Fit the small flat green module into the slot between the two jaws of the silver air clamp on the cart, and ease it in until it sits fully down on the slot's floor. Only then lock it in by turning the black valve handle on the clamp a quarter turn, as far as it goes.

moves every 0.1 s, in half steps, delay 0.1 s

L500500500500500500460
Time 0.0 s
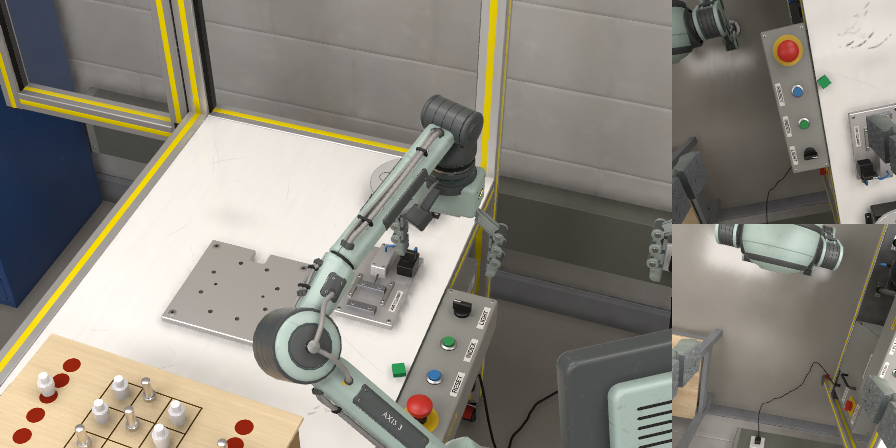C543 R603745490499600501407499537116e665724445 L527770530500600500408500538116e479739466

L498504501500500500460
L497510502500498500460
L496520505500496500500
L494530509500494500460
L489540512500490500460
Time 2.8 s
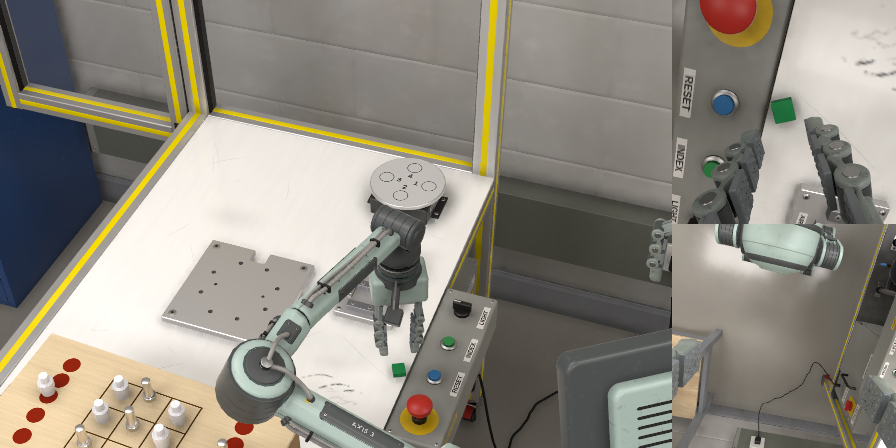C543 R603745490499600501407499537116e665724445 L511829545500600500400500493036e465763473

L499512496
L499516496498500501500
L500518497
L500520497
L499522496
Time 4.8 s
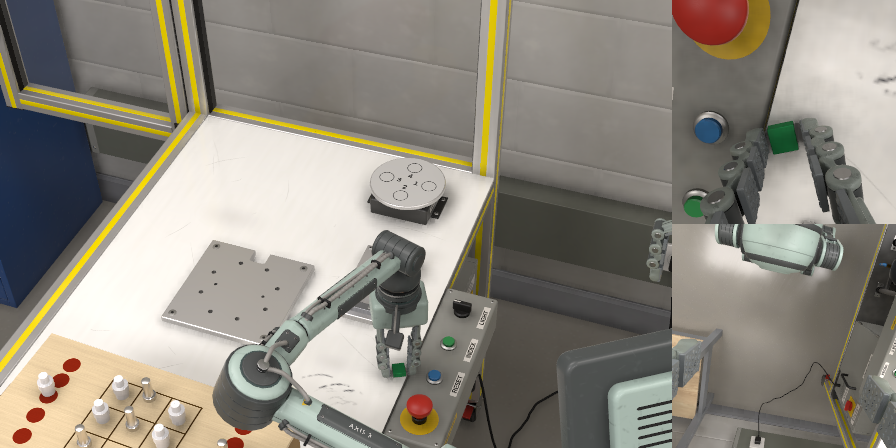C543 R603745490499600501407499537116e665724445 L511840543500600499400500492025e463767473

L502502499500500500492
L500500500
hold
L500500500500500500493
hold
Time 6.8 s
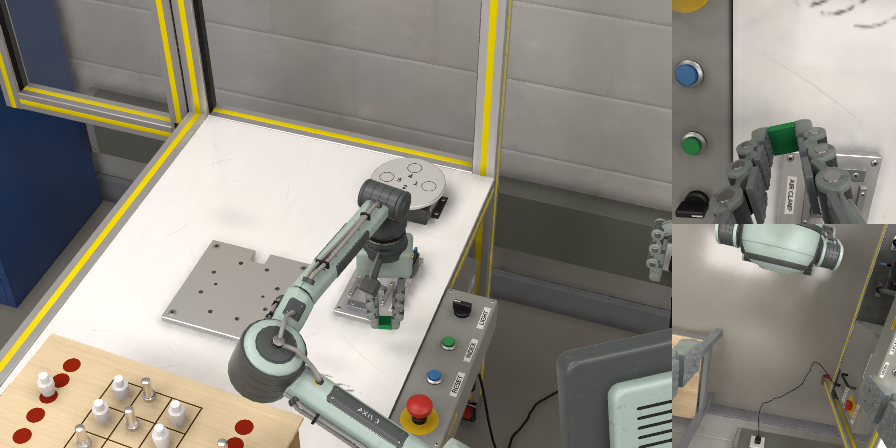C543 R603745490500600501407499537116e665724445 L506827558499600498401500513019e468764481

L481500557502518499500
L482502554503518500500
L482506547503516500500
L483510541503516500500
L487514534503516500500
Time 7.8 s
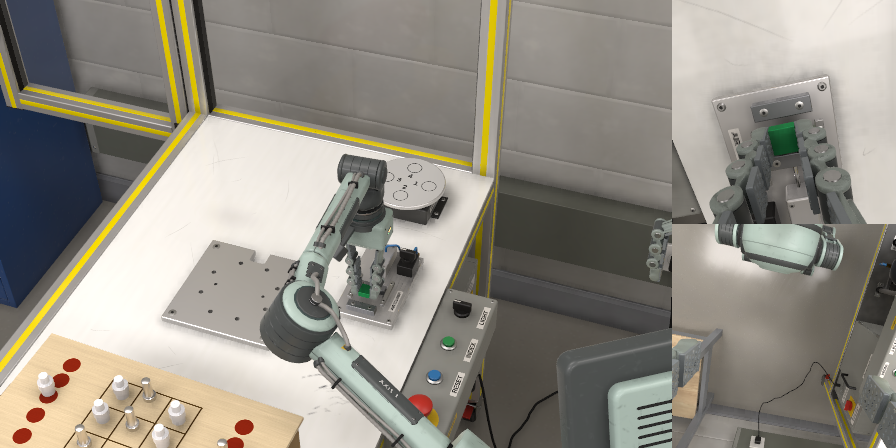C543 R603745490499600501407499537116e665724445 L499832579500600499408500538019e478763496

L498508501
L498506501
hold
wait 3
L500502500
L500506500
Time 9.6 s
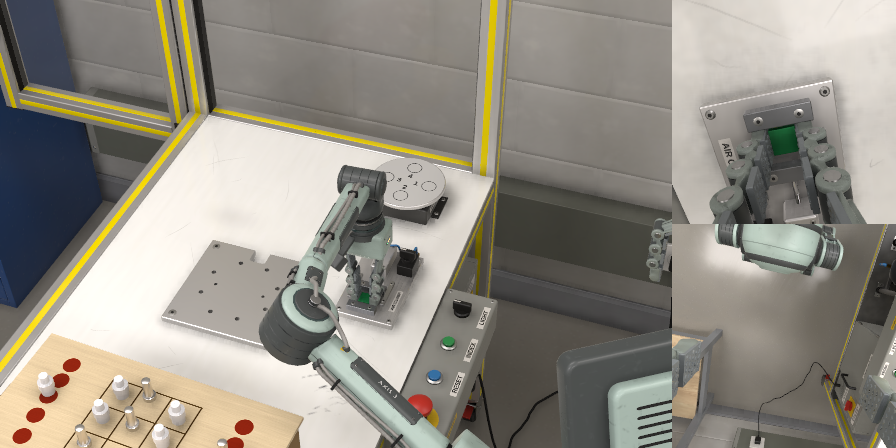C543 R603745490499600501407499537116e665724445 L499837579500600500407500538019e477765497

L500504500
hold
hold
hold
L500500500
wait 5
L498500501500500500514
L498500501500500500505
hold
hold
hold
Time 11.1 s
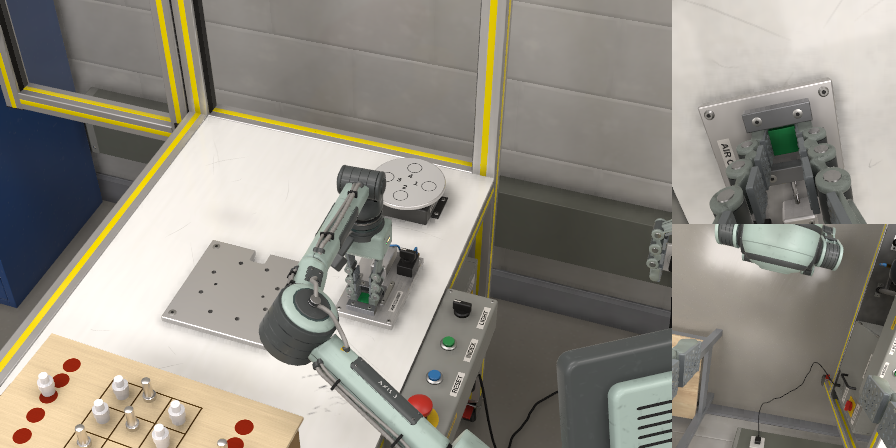C543 R603745490499600501407499537116e665724445 L498837579500600500407500538021e477765497

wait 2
L500498500
L500496500
L500490500
L503484500
L502478499
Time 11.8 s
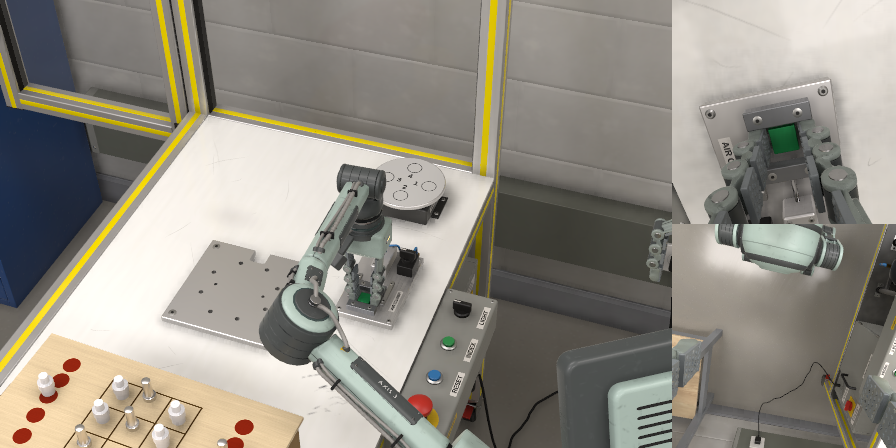C543 R603745490499600501407499537116e665724445 L498836579500600500407500538025e478764497

L499474498
L500472500
L500474500
L500484500
hold
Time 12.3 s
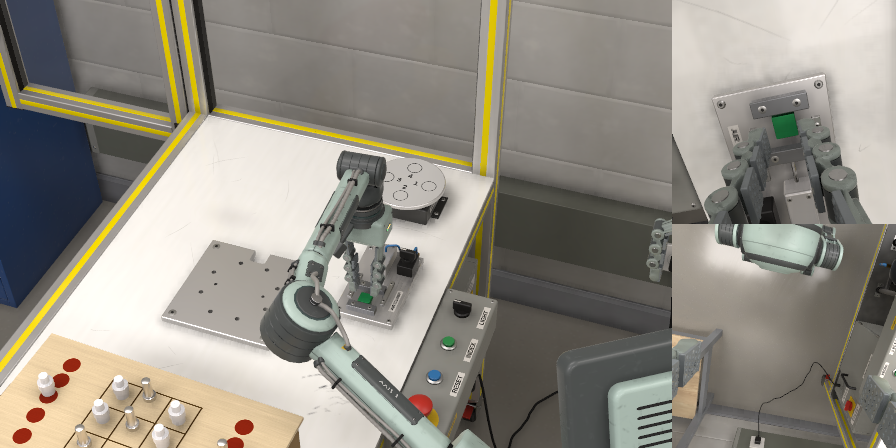C543 R603745490499600501407499537116e665724445 L498829579500600500407500538025e478762496

L500500500
hold
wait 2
L501498502500498500500
L501496502500494500500
L501494502500492500500
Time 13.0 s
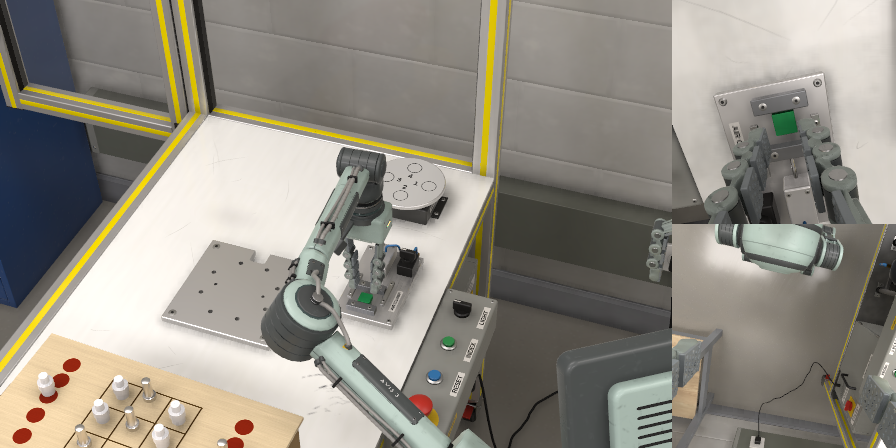C543 R603745490499600501407499537116e665724445 L499828579500600500407500537025e478762496

L501492502500488500500
L502490503500484500500
L503488505500482500500
L505488507500480500500
L507486507500476500500
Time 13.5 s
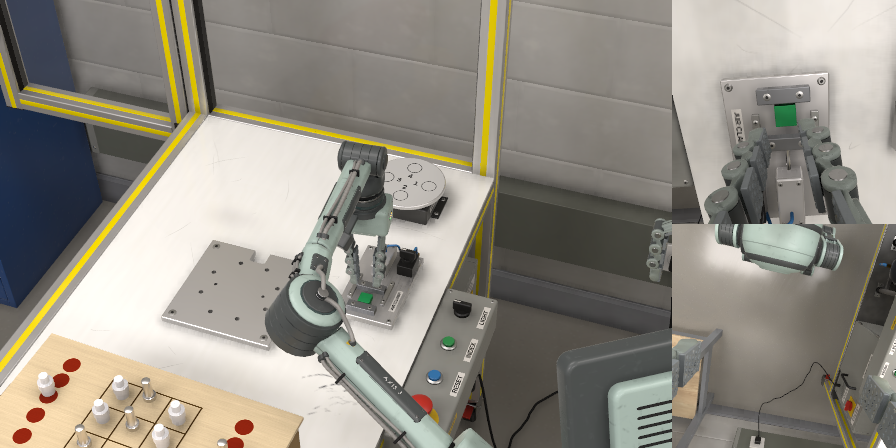C543 R603745490499600501407499537116e665724445 L499826580500600500403500523025e480760497

L510486508500474500500
L510486510500472500500
L511486512500470500500
L513486515500468500500
L515488519500466500500
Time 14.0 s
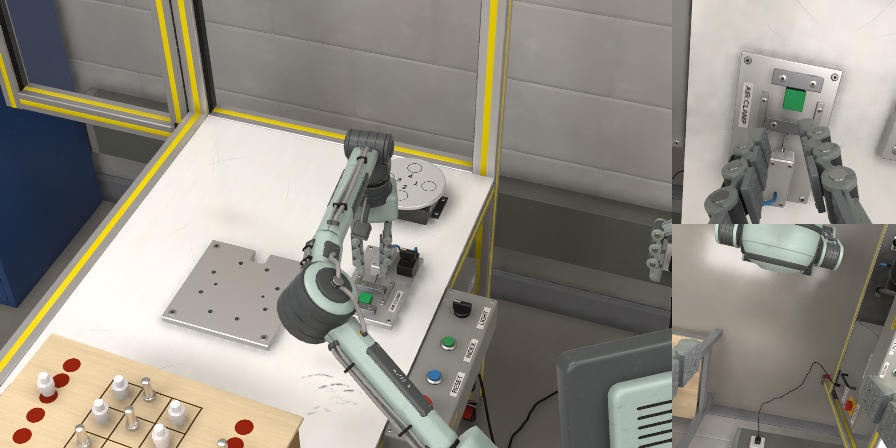C543 R603745490500600501407499537116e665724445 L502822583500600499400500496025e484757499

L518492519501464502500
L519494521501464502500
L519494521500464500500
L523496518500464500500
L521500519500464500500
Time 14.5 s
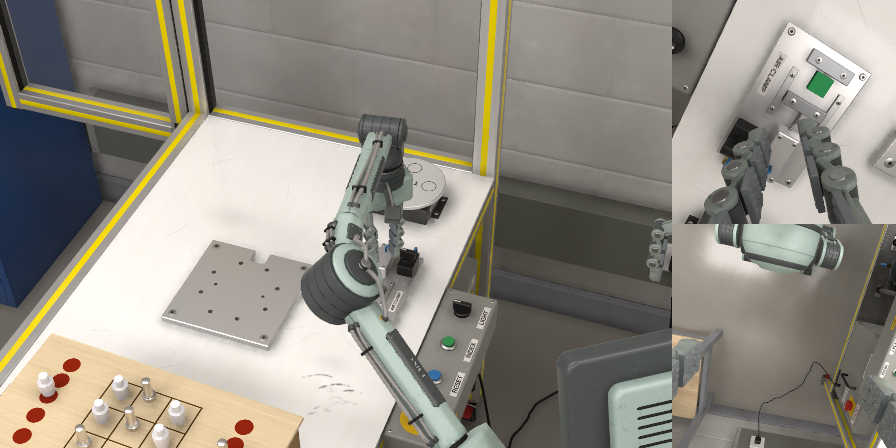C543 R603745490500600501407499537116e665724445 L507820588500600499408499462025e492754504

L519502521502464499500
L518504519502464499500
L517504517501466502500
L519506516501468502500e516506516
L516508516500468500500
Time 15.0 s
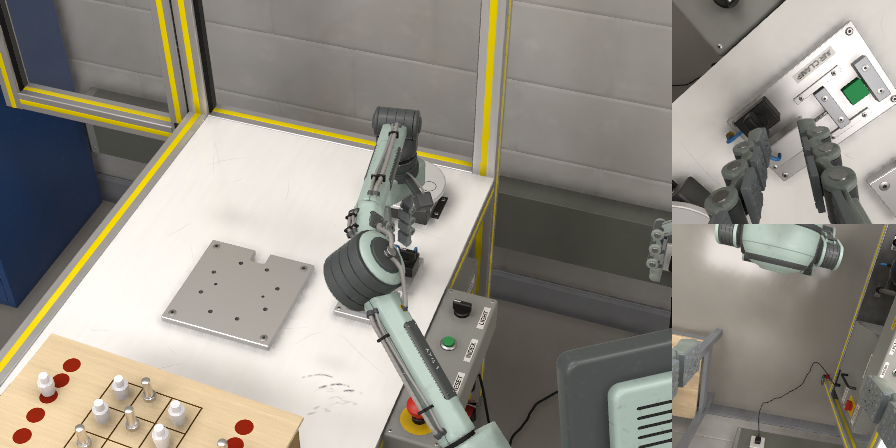C543 R603745490500600501407499537116e665724445 L512820593499600499426499433025e499753509

L512510514502470499500
L511510512502472499500e507508510
L509510509500474500500e500516510
L507512507500476500500
L506510505500480500500
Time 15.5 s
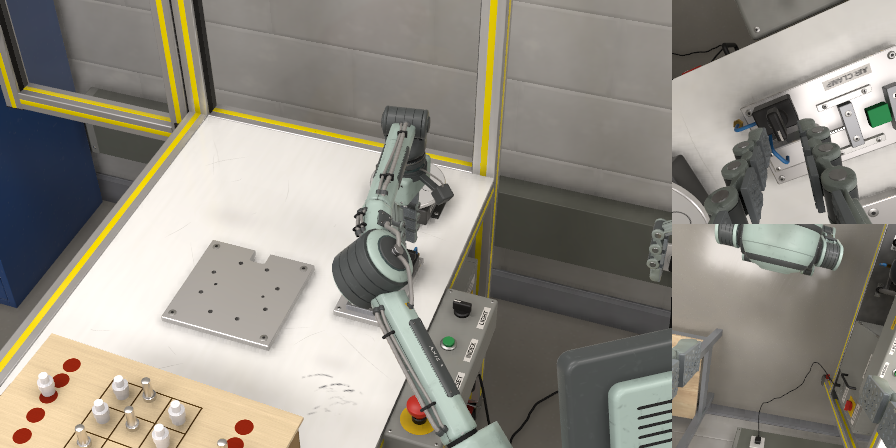C543 R603745490499600501407499537116e665723445 L516823596500600499448499415025e502756513

L505508504500484500500
L504508502502486499500
L501506502500488500500
L500504500500492500500
L500502500500496500500
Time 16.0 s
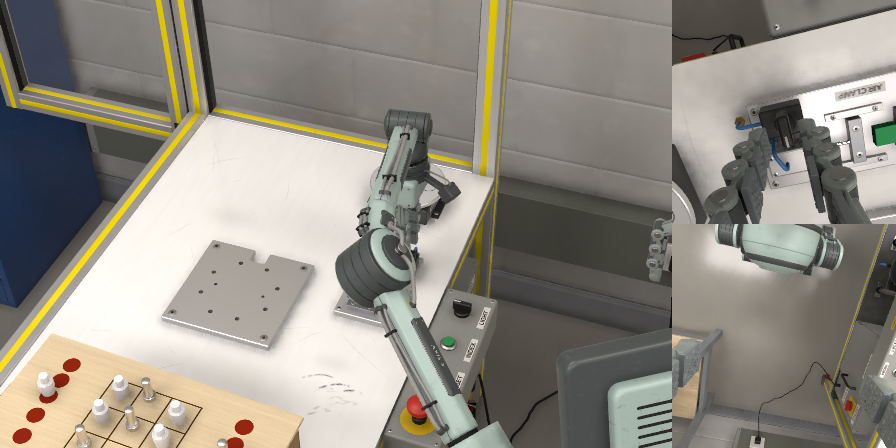C543 R603745490499600501407499537116e665723445 L517825597500600499461499408025e503757514

hold
hold
L502502499
L502506499
L500510500
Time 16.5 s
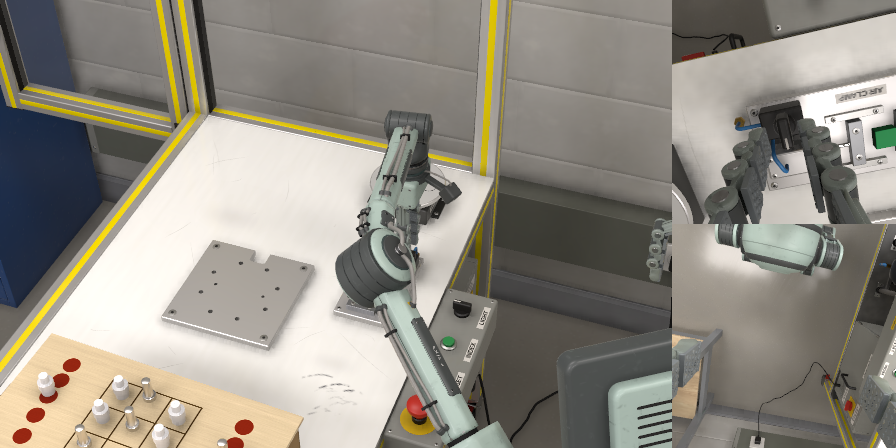C543 R603745490499600501407499537116e665723445 L517826596500600499461499408025e503757514

L498512501
L498512501
L500512500500500500495
L500510500
L500506500
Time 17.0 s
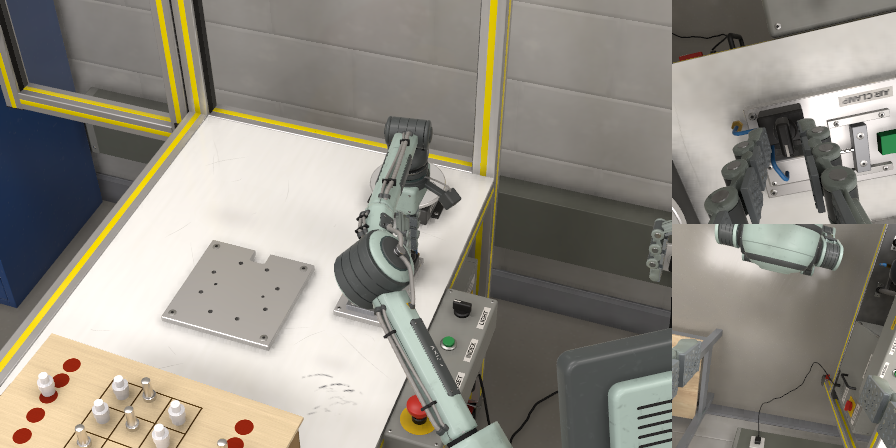C543 R603745490499600501407499537116e665723445 L517829597500600499462499408025e502758514

hold
L499500498
L499500498500500500488
L500500500
hold
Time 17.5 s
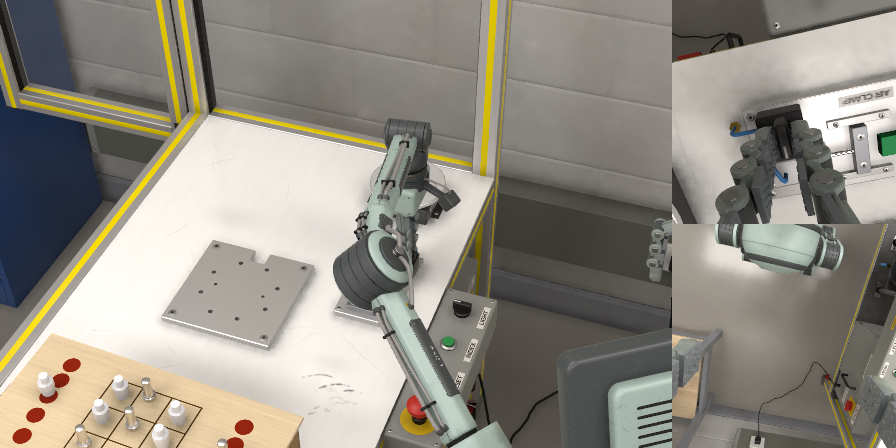C543 R603745490499600501407499537116e665723445 L517829596500600499462499408010e502758514

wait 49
L501500502500502500500
L501500502500506500500
L501500502500508500500
L501500502500508500500
hold
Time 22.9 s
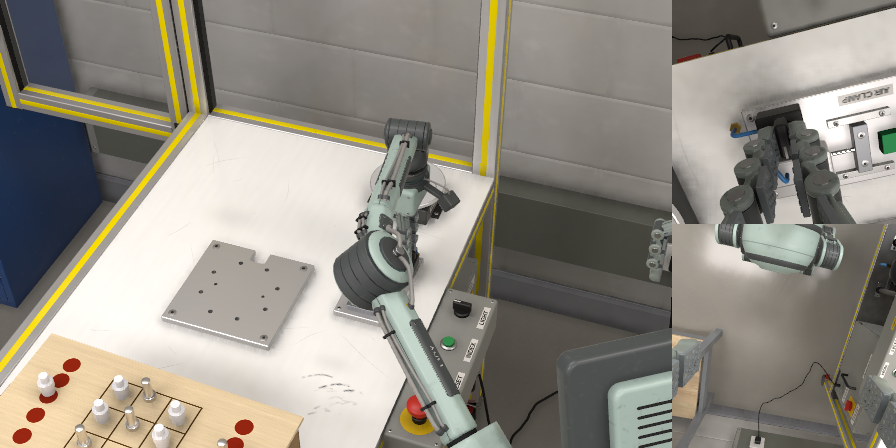C543 R603745490500600501407499537116e665723445 L517829596500600499459499409010e502759514

L500500500502504499500
L500500500502506499500
hold
L501500502500504500500
L501500502500506500500
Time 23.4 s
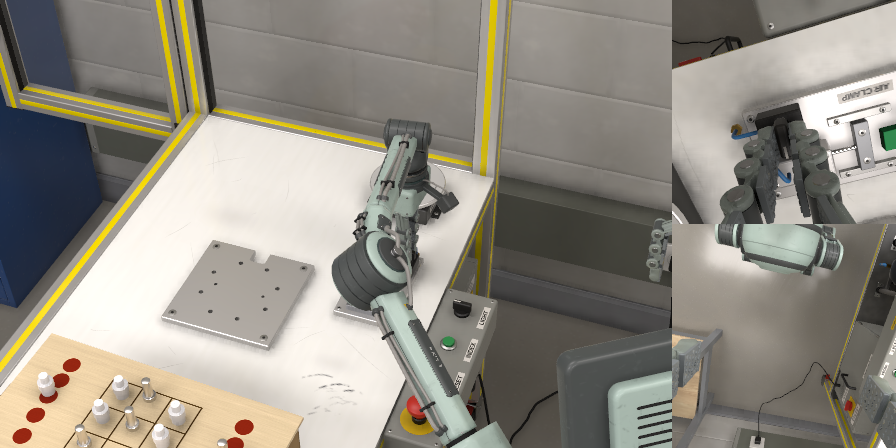C543 R603745490499600501407499537116e665723445 L516829596500600500456500410010e502758514

L503500500500506500500
L502500499500506500500
L502500499500506500500
L502500499500506500500
L502500499500506500500
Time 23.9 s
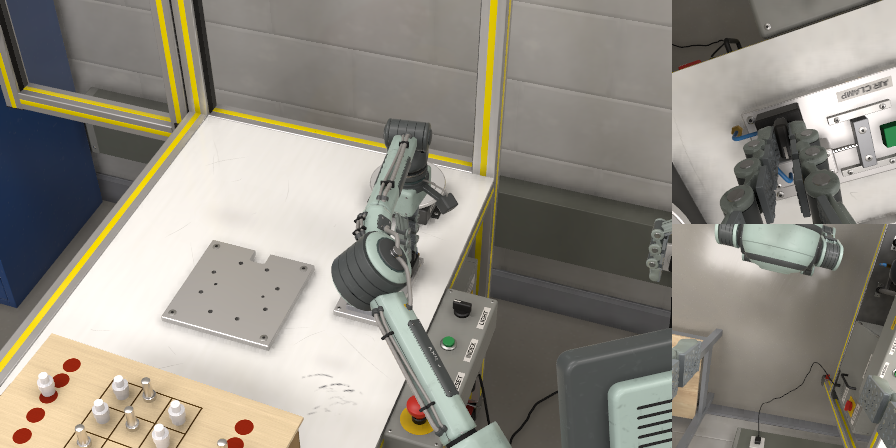C543 R603745490500600501407499537116e665723445 L516829596500600499452499412010e502759514

L502500499500508500500
L502500499500512500500
L503500500500518500500
L503500500500524500500
L500500500500528500500
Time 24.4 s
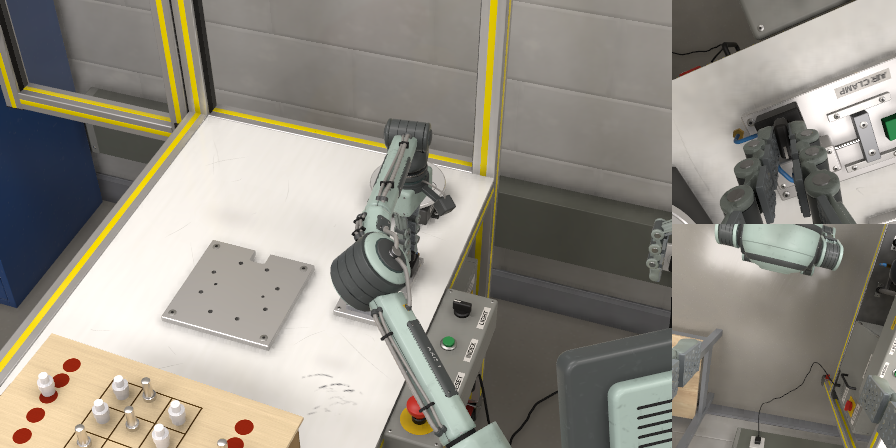C543 R603745490500600501407499537116e665723446 L516829597500600500445500417010e501759514

L500500500500530500500
L500500500500532500500
L502500499500534500500
L502500499500534500500
L502500499500532500500
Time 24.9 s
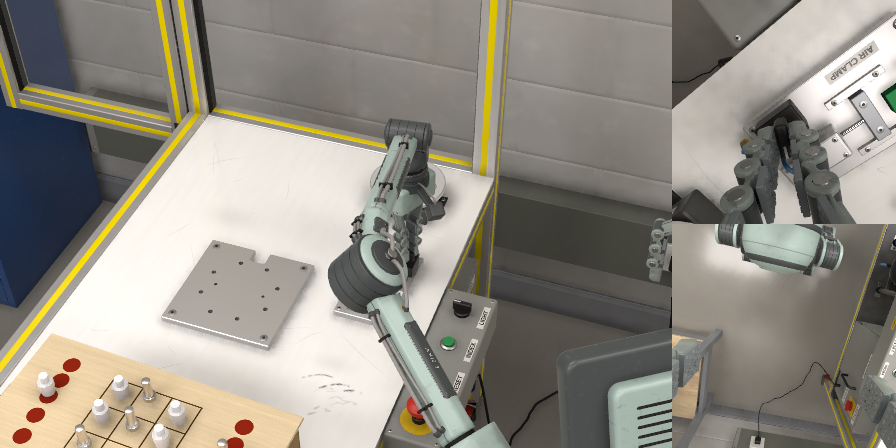C543 R603745490499600501407499537116e665723446 L516829597500600500424500435010e500760514

L500500500500532500500
L500500500500534500500
L500500500500532500500
L499500498500532500500
L499500498500532500500
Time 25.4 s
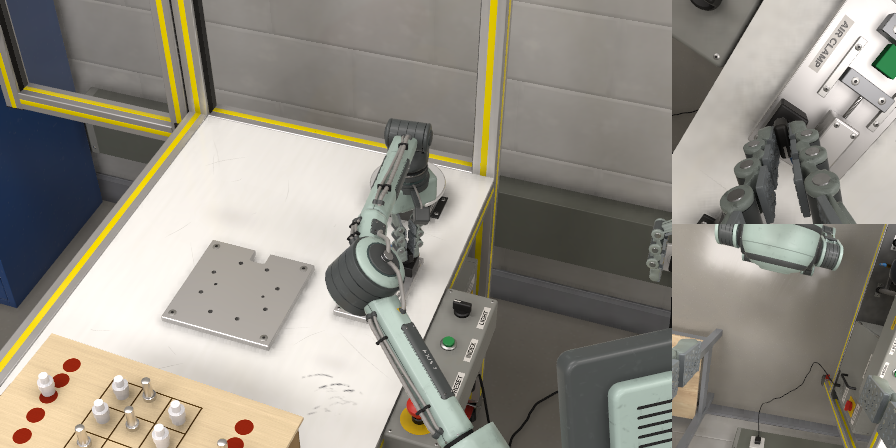C543 R603745490499600501407499537116e665723446 L517829597500600500408500461010e499761514

L499500498498532501500
L499500498498534501500
L499500498500534500500
L499500498499532498500
L499500498499530498500
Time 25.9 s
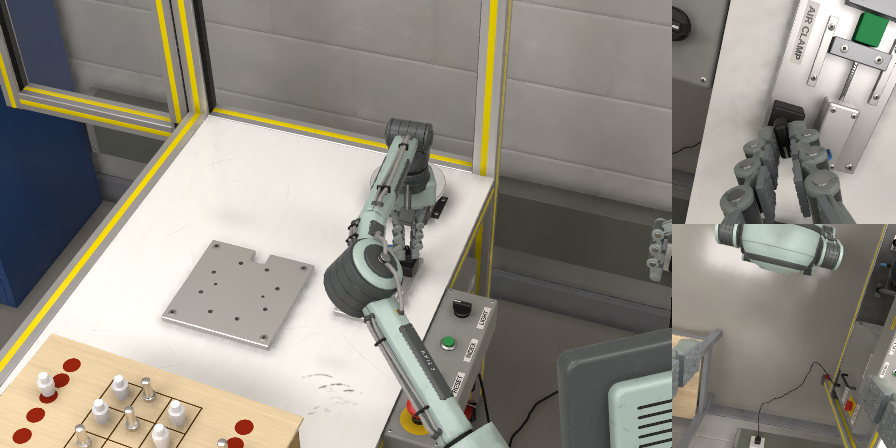C543 R603745490499600501407499537116e665723446 L517829598500600500400500491010e498762514

L500500500500528500500
L499500498498526501500
L499500498498524501500
L499500498500520500500
L499500498500516500500
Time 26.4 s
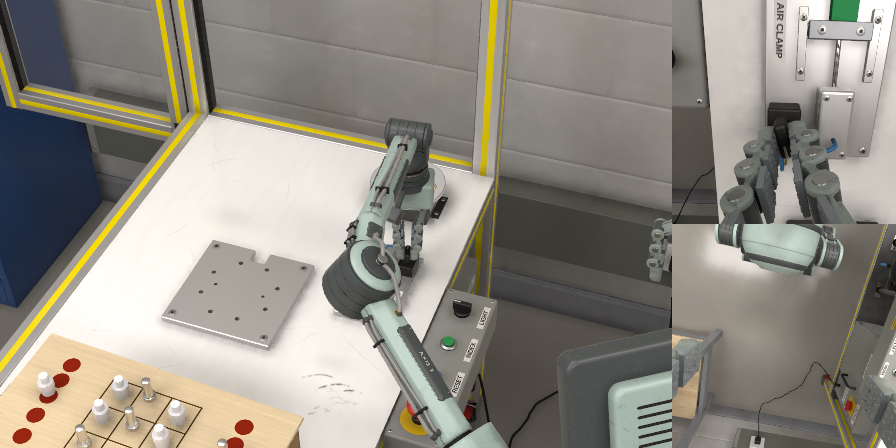C543 R603745490499600501407499537116e665723446 L517829598500600499401500516010e498763515

L499500498500512500500
L500500500500510500500
L500500500500510500500
L500500500500510500500
L500500500500508500500
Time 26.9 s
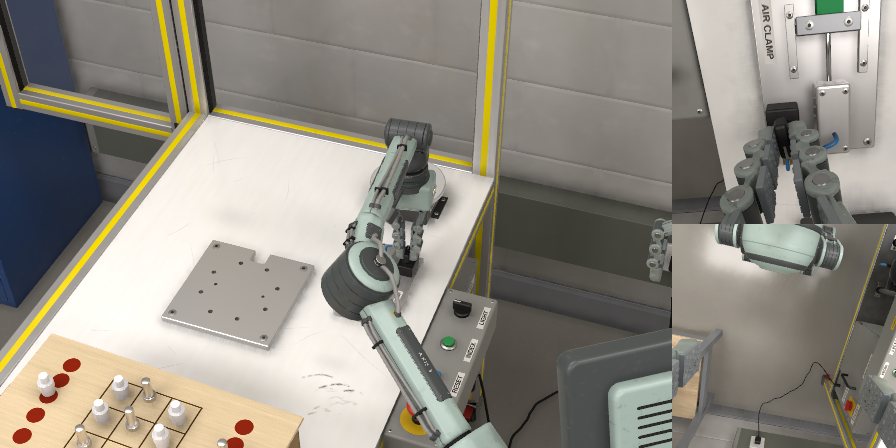C543 R603745490499600501407499537116e665723446 L517829598500600500404500528010e498764514

L500500500500508500500
L500500500500508500500
L500500500500508500500
L500500500500508500500
L500500500500508500500
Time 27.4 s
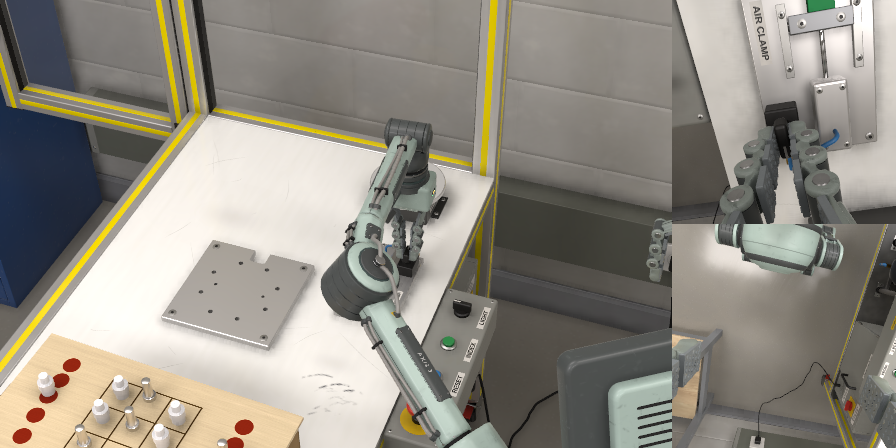C543 R603745490499600501407499537116e665723446 L517829598500600500406500534010e498764514

L500500500500508500500
L500500500500508500500
L499500498500508500500
L499500498500508500500
L499500498498510501500
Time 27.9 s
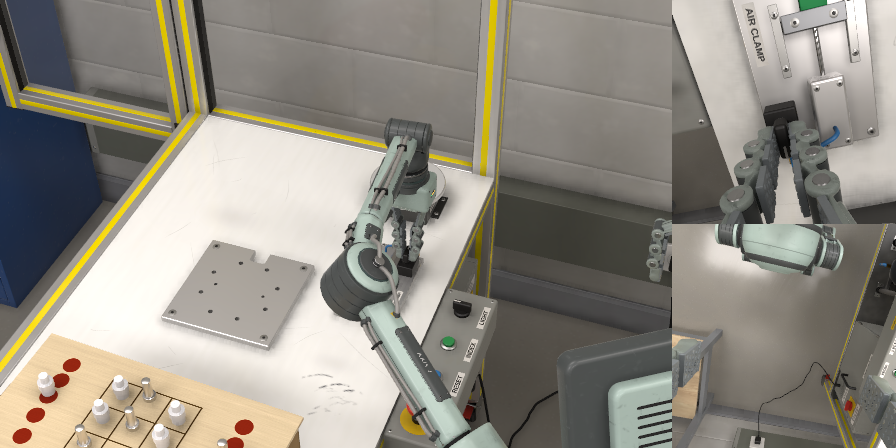C543 R603745490499600501407499537116e665723446 L517829598500600500408500540010e497764514

L500500500500498500500
L500500500500496500490
hold
L500500500500502500500
hold
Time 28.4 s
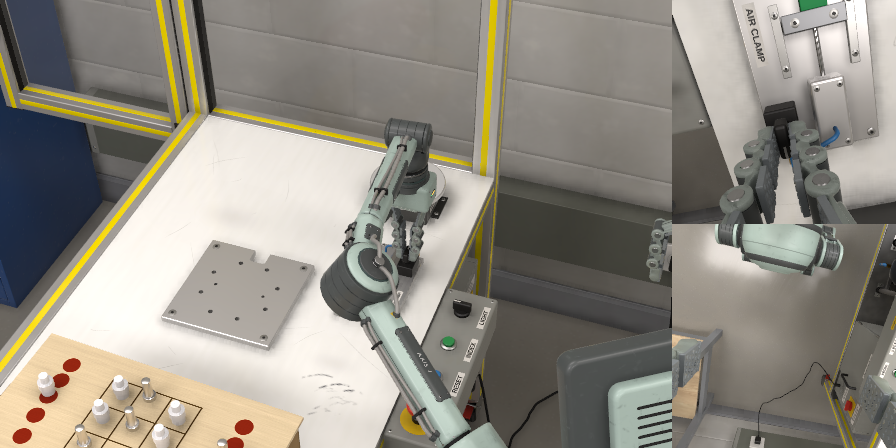C543 R603745490499600501407499537116e665723446 L517829598500600500408500539010e497764514

L500500500500502500514
hold
hold
hold
hold
hold
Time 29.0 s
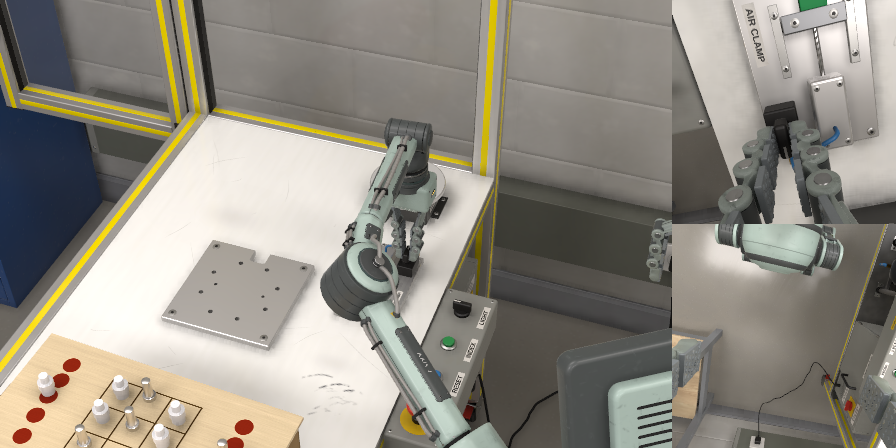C543 R603745490499600501407499537116e665723446 L517829598500600500408500540015e497764514

hold
hold
L500498500
L500494500
L500486500
L500474500
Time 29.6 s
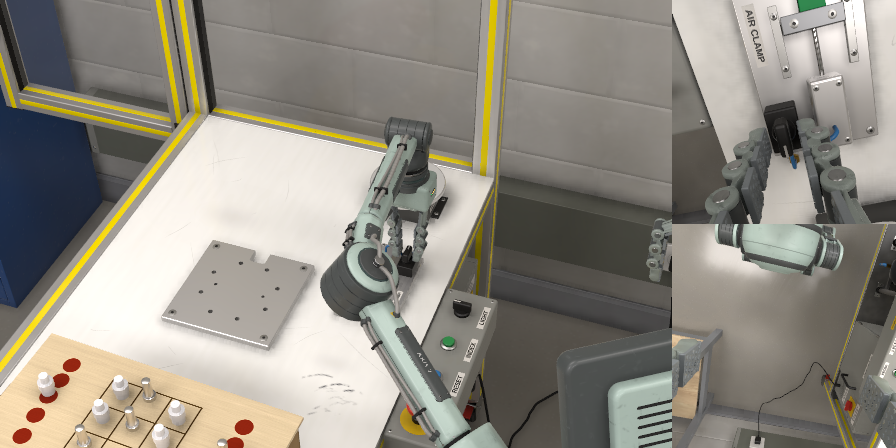C543 R603745490499600501407499537116e665723446 L517828598500600499408500540024e498763514

L499464498500500500540
L499456496500500500540
L497450492500500500540
L494448487500500500540
L492448481500500500539
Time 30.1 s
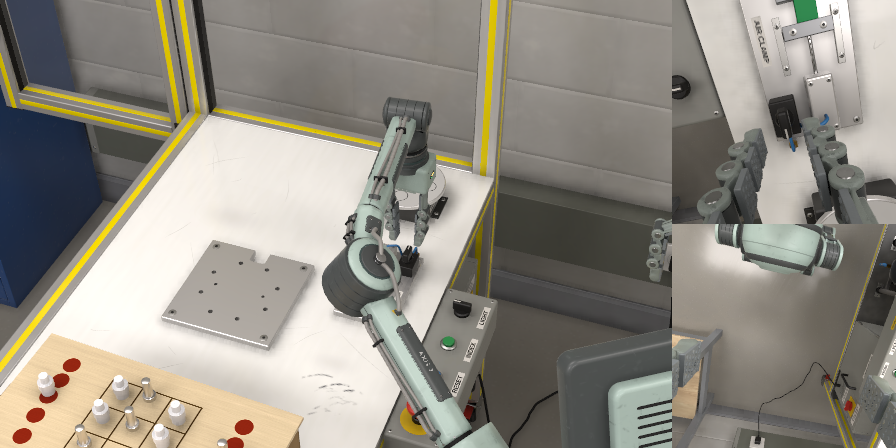C543 R603745490499600501407499537116e665723446 L517817596500600500408500540037e498760513

L489452474
L486456466
L484462460
L483468455
L481476452
